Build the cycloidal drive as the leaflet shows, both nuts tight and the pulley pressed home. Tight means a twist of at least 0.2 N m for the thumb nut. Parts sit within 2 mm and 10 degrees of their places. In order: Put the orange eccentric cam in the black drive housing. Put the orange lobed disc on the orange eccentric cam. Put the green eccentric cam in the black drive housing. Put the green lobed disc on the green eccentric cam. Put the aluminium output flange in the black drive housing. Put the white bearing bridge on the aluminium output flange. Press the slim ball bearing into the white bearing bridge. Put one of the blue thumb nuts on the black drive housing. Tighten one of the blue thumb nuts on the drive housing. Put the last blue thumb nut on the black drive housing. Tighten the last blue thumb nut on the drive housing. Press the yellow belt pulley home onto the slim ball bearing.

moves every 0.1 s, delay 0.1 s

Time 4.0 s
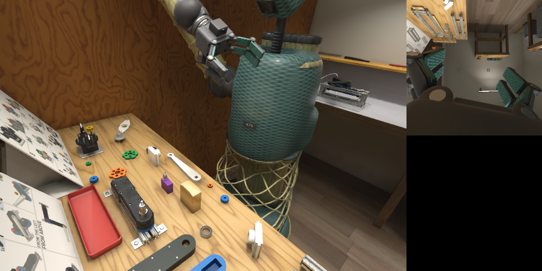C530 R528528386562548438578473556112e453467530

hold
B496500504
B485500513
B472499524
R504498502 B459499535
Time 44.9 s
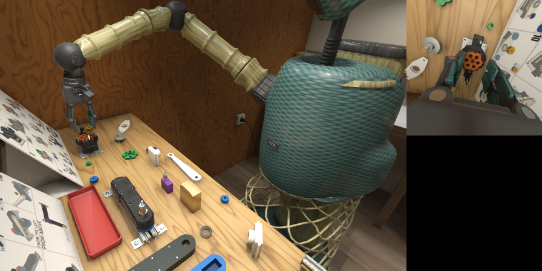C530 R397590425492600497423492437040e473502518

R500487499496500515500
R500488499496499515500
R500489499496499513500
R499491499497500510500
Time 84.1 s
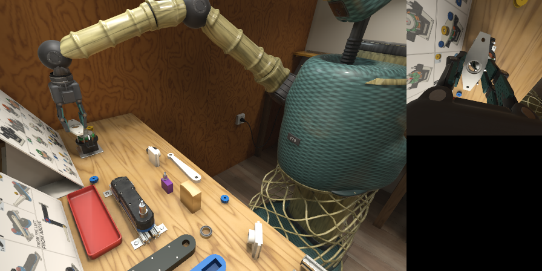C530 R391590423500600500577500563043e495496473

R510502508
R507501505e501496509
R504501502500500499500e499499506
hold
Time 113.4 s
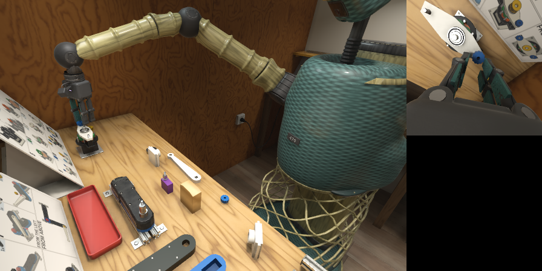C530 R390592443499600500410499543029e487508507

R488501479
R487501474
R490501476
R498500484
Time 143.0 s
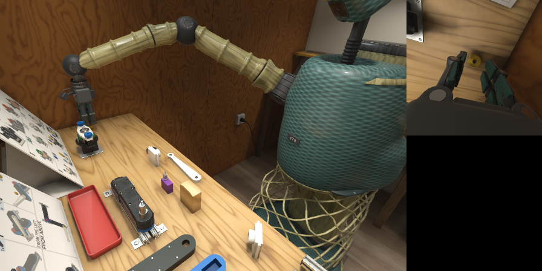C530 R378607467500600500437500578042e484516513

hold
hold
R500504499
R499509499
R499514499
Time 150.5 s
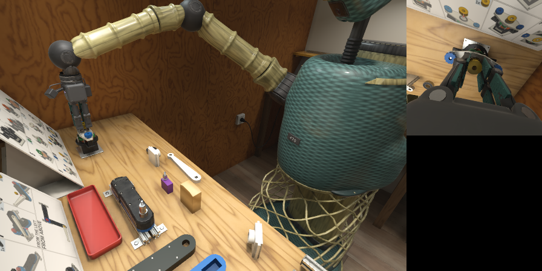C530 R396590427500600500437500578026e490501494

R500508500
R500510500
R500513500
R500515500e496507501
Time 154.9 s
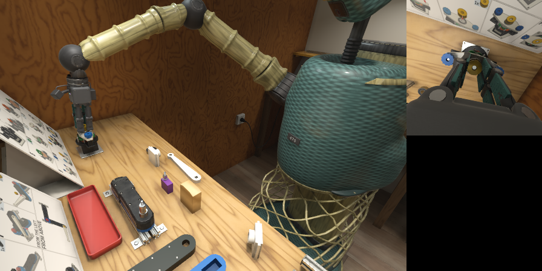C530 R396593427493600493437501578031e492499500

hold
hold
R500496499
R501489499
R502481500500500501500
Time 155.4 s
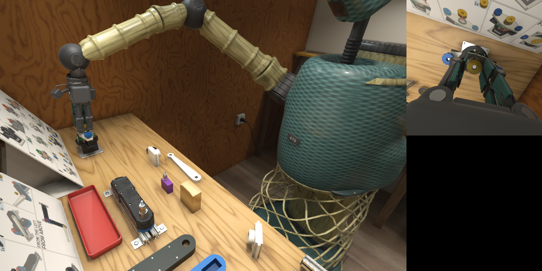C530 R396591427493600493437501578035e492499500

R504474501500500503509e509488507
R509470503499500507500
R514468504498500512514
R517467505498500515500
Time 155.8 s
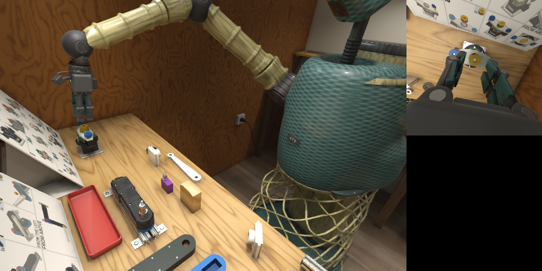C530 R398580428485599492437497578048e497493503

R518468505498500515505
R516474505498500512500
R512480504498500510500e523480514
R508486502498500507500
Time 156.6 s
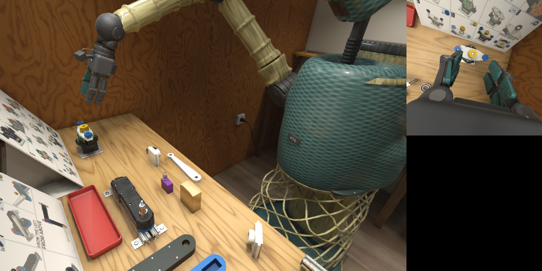C530 R408565431460591487440485578058e516475513

hold
R500500499
hold
hold
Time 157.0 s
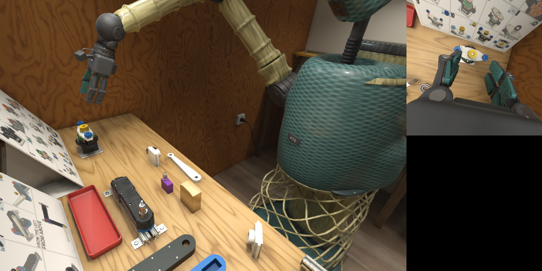C530 R407565431460591487440484579061e516474513

hold
hold
hold
hold
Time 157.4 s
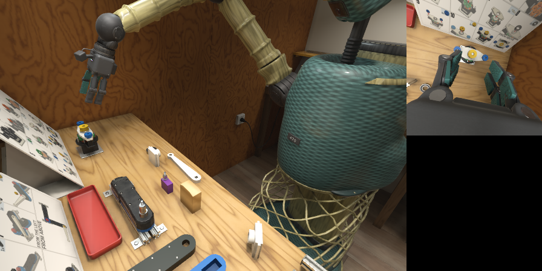C530 R407565431460591487440484579061e516474513

hold
hold
hold
hold
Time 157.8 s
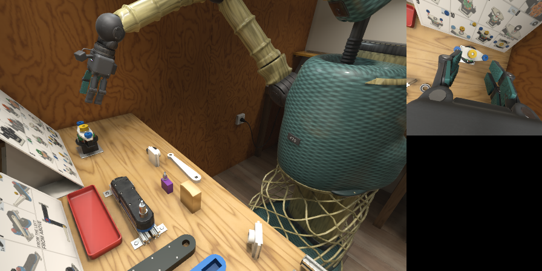C530 R407565431460591487440484579061e516474513

done
